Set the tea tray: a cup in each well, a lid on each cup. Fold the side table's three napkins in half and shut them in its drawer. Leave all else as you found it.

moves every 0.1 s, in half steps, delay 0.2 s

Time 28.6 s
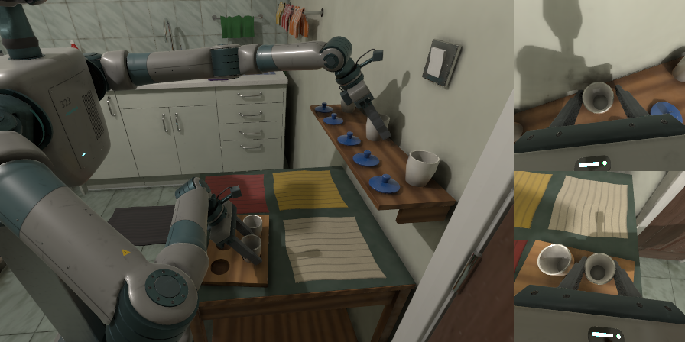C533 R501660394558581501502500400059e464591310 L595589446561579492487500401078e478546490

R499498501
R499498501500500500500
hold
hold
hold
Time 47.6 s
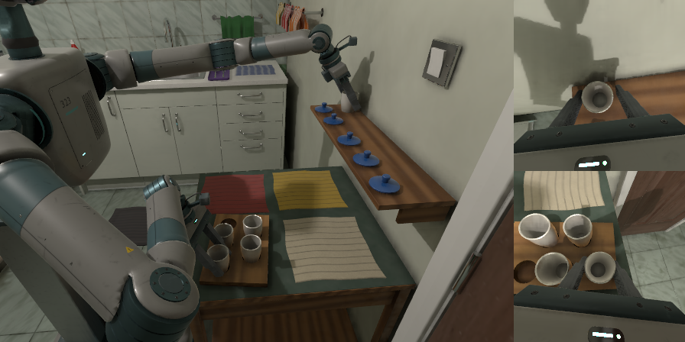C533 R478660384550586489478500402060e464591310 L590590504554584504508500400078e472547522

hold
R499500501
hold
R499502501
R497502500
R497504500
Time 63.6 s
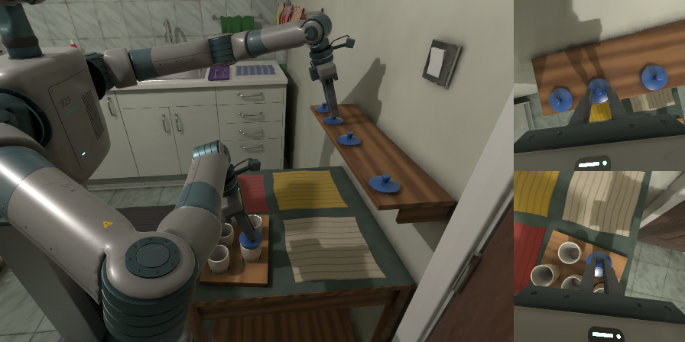C533 R497643394531595505516500401017e468572307 L567589478531595500499500400034e473543518

hold
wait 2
R497502500
R497508500
R496510501
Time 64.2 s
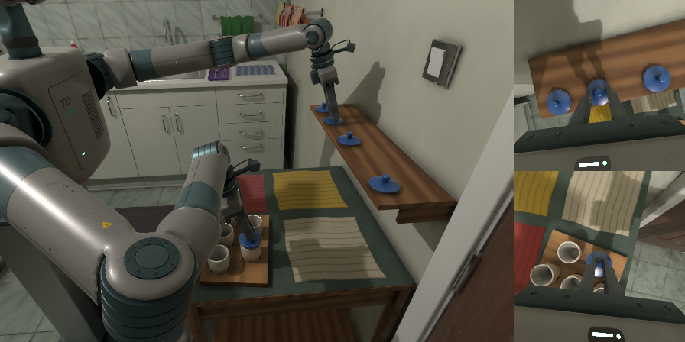C533 R497643394531595505516500401017e468572306 L567591477531595500499500400034e473544518

R497506503
R500504503
hold
R499502501
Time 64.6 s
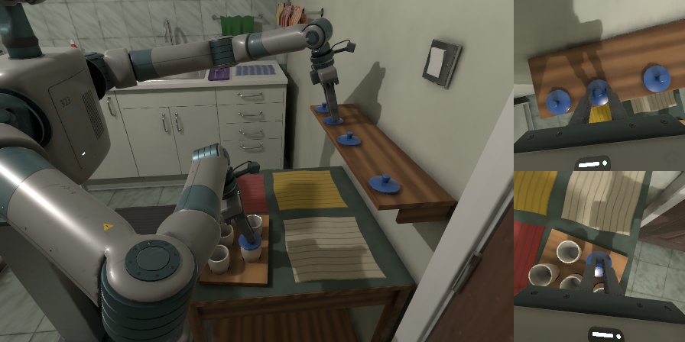C533 R496644394531595505516500401017e468573307 L567591477531595500499500400034e473544518

R497502500
R497502500
R497502500
R497502500
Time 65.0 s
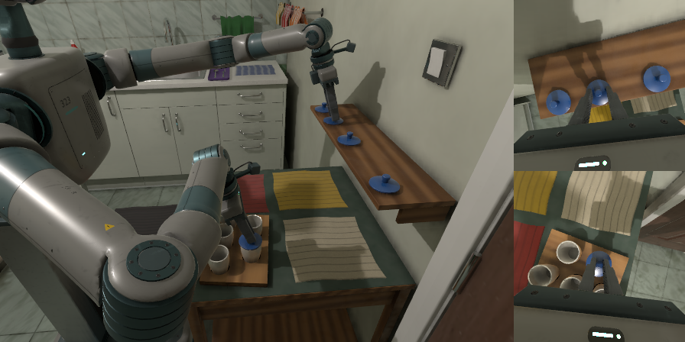C533 R497645394531595505516500401017e468573307 L567591477531595500499500400034e473544518

R497504500
hold
R499502501
R499502501
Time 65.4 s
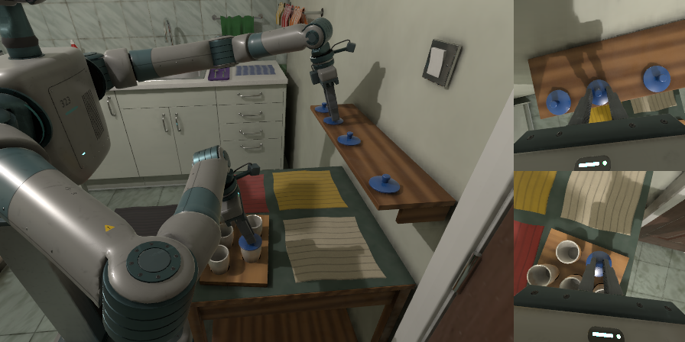C533 R497646394531595505516500401017e468574307 L567591477531595500499500400034e473544518

hold
R497504500
hold
R499498501
hold
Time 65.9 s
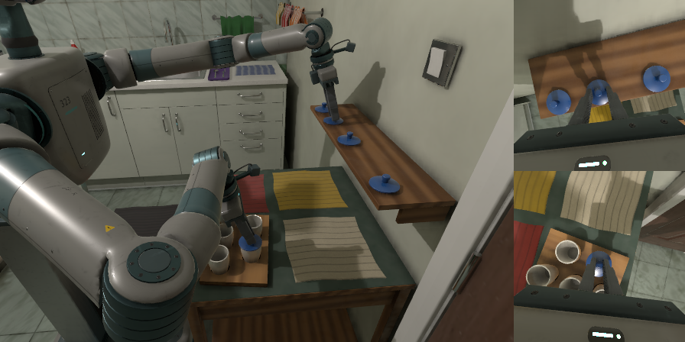C533 R497646394531595505516500401017e468574307 L567591477531595500499500400034e473544518

hold
R497498500
hold
R497498500
R497498500500500500515 L496498501500500500496
